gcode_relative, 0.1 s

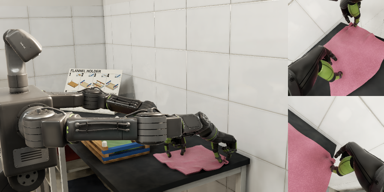R 711 -270 34, 21 0 -98, 98 0 21, 16, tips 15 25 125, 15 69 126, 6 43 75, -10 40 66, -22 39 60. L 599 -99 17, 0 -11 -99, -98 21 -3, 25, tips 15 -18 124, 15 -74 126, 6 -43 75, -10 -40 66, -22 -39 60. Base. Camera -138 -1168 549, 47 85 -21, 87 -49 -3

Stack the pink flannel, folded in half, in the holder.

T1 G91 G1 X0.6 Y0.1 Z-0.1 A0.0 B0.0 C0.0 S8.5
T1 M100 (thumb) 0.0 1.5 0.0
T1 M100 (index) 0.6 -2.5 0.1
T2 G91 G1 X0.0 Y0.0 Z0.0 A0.0 B0.0 C0.0 S23.6
T2 M100 (thumb) 1.1 -1.1 0.0
